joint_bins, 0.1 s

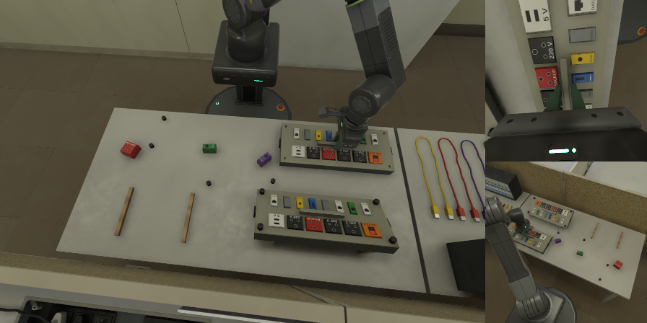R joints -48 48 87 0 45 137, 451 332 770, 0 0 -100, -100 0 0, 18. Torso joints 380. Base. Camera 843 76 1430, -41 -6 -91, -10 99 -2

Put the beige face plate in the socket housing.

128 125 127 128 132 128 42 128 128 128 128
